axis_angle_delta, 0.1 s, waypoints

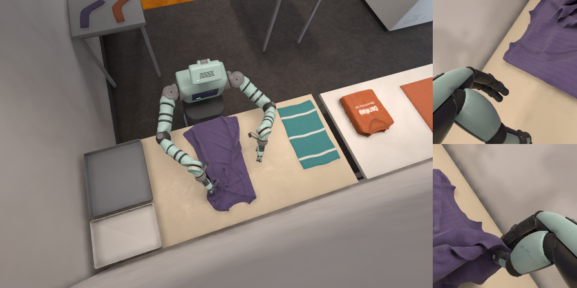R 767 -149 137, 18 6 -98, 93 32 19, 0, tips 15 37 102, 18 50 105, 5 49 105. L 647 215 123, 0 0 -100, -97 25 0, 57, tips 13 -4 104, 18 -74 105, 4 -74 105. Base. Camera 937 -197 1430, -32 12 -94, 29 96 3

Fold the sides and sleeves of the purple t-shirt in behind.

right position: 0.4 2.7 1.0; rotation: 0.08 -0.11 -0.99 5.7; thumb: 0.3 2.6 -1.6; index: -0.1 -2.3 -1.1; middle: -0.1 -1.0 -0.5
left position: 0.0 0.0 0.0; gripper: 5.6; thumb: 0.0 0.0 0.0; index: 0.0 -0.1 0.0; middle: 0.0 -0.1 0.0
base: 0.1 0.0 0.0
